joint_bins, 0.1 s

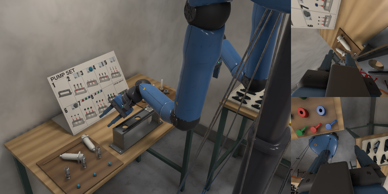R joints 31 -15 122 0 -107 -31, 300 -350 981, 0 0 -100, 0 -100 0, 94. L joints -22 -1 86 -48 -77 -38, 497 217 933, 44 60 -67, -77 -14 -63, 43. Torso joints 845. Base. Camera -261 859 1710, 53 -64 -55, -76 -65 2

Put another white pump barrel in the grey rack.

128 128 128 128 128 128 255 133 130 128 134 125 134 117 128 128 128 128
